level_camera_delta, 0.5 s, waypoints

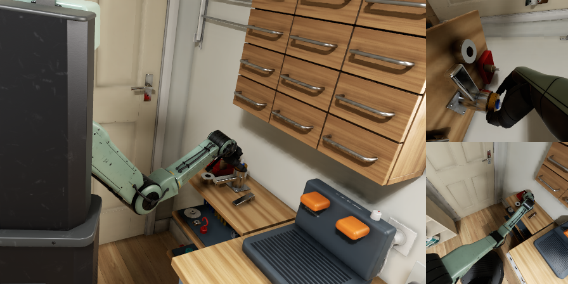R 211 598 1243, 74 62 26, -33 -1 94, 28, tips 20 23 149, 20 87 150, 8 52 89, -13 48 79. Base. Camera 701, 6 38 92, 99 -16 0

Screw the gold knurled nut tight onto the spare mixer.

R500501501500512498483t501535490i505465489m501500493r500500493 B500500500
